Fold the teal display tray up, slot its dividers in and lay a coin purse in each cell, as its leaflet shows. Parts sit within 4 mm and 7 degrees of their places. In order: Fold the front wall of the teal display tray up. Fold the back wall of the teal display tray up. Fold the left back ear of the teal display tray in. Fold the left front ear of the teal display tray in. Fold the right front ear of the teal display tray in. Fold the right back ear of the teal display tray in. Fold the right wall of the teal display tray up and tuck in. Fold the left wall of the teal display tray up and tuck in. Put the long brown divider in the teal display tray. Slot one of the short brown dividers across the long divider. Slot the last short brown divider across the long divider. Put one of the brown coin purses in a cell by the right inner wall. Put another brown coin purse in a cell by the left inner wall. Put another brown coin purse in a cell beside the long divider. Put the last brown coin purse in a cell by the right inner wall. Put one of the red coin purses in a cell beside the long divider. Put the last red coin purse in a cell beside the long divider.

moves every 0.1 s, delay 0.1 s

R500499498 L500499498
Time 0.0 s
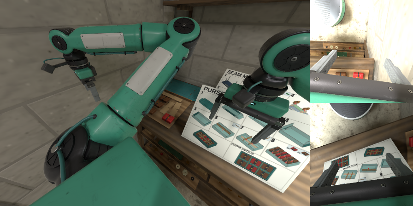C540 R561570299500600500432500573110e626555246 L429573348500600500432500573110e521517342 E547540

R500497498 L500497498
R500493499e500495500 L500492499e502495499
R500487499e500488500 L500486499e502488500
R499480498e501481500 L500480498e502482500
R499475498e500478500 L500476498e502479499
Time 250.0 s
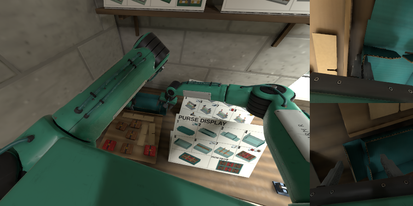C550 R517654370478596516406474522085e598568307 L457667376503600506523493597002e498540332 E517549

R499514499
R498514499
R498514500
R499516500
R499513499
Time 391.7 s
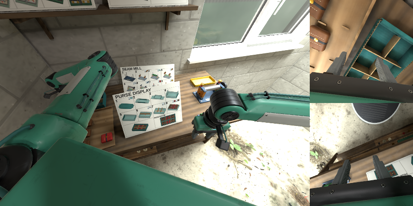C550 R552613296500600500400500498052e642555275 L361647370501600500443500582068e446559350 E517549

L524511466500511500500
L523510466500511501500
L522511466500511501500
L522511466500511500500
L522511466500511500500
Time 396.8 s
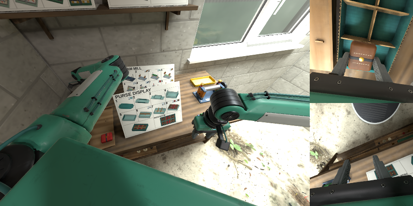C550 R552613296500600500400500498052e642555275 L382652394500600499473501596055e457563349 E517549

L500502522
L500502517
L500502514
L500501508
hold
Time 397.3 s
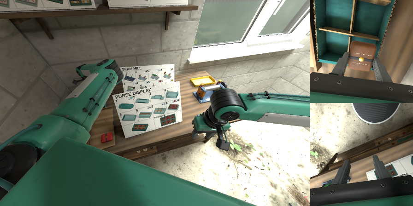C550 R552613295500600500400500498052e642555275 L381654406500600500473500596055e450568350 E517549

hold
hold
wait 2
L500505499
L500511499
L500514498
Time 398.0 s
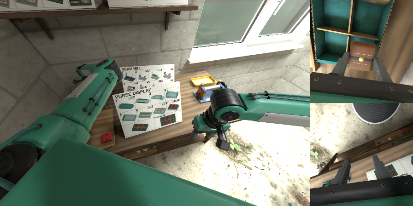C550 R552613296500600500400500498052e642555275 L381654406500600500473500596055e450569350 E517549

L500512498
L500507498
hold
hold
hold
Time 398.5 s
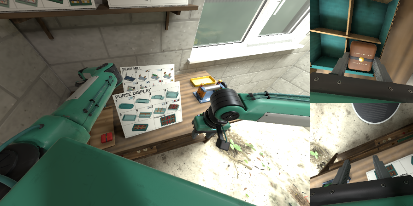C550 R552613296500600500400500498052e642555275 L381660406500600500473500596055e448572349 E517549

hold
L500498499500500500515
L500498499500500500504
hold
hold
hold
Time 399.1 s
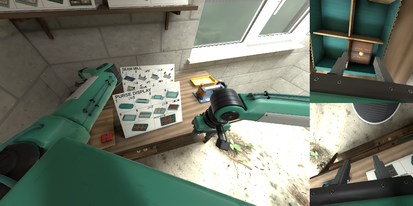C550 R552613296500600500400500498052e642555275 L381660406500600500473500596059e448572349 E517549

hold
hold
hold
L501495498
L500492499
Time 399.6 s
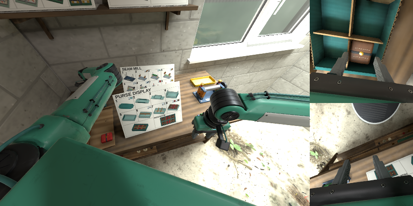C550 R552613296500600500400500498052e642555275 L381660406500600500473500596059e448572349 E517549

L499491504
L497494508500499500500
L496499511
L496503511
L498502507
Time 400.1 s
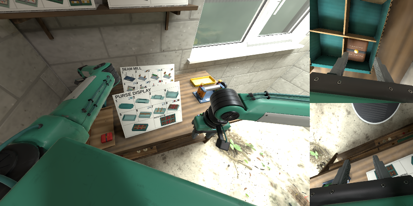C550 R552613296500600500400500498052e642555275 L380658410500600500472500596059e445572350 E517549

hold
hold
hold
hold
L500505499
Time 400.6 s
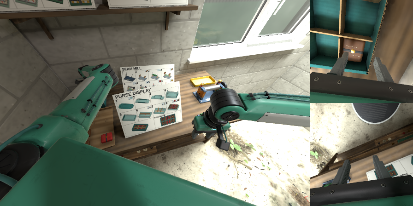C550 R552613296500600500400500498052e642555275 L379658411500600500472500596059e443573349 E517549

L500511499
L500513498
L501511498
L501508498
L500504498
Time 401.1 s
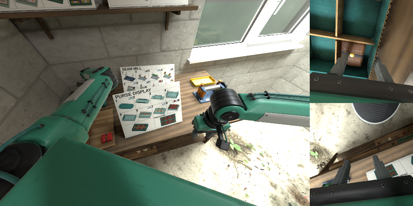C550 R552613296500600500400500498052e642555275 L379664411500600500472500596059e442576349 E517549

L500501499
L500501499
hold
hold
hold
L500501499501499500489
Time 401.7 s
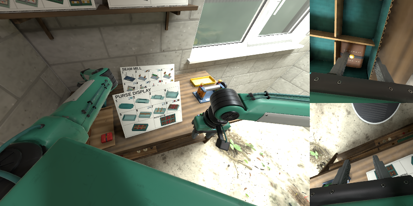C550 R552613296500600500400500498052e642555275 L379665411500600500472500596059e441578349 E517549

hold
hold
hold
hold
hold
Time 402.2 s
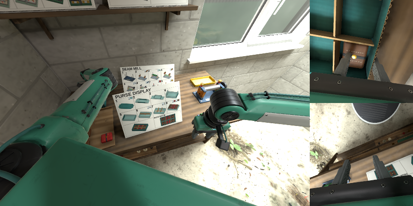C550 R552613296500600500400500498052e642555275 L379665411500600500471500596048e441577349 E517549

L501498498
L501495498
L500491500
L499488501
L499487501
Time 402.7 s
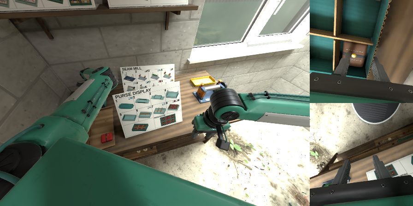C550 R552613295500600500400500498052e642555274 L379663411500600500471500596048e442576349 E517549

L500487499
L501487499
L501487499
L501491499
hold
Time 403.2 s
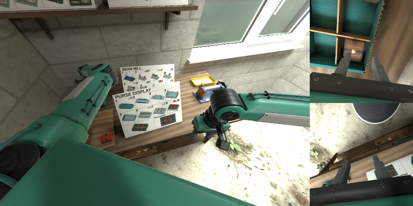C550 R552613296500600500400500498052e642555275 L379657412500600501471500596048e442573349 E517549

hold
L500499498
L499498496500501500520
L497495484
L494491471500502500500
L492488464500502500500
